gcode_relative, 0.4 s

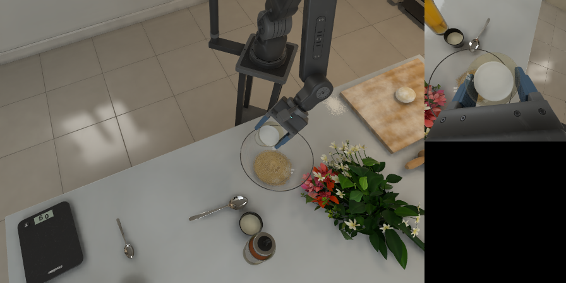R 345 99 210, 55 -44 -71, -32 -90 31, 68. Camera 748 107 900, -42 -20 -89, -37 93 -3

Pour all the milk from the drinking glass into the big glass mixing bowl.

G91 G1 X-12.5 Y0.9 Z-3.3 A-2.1 B3.0 C2.6 S58.2
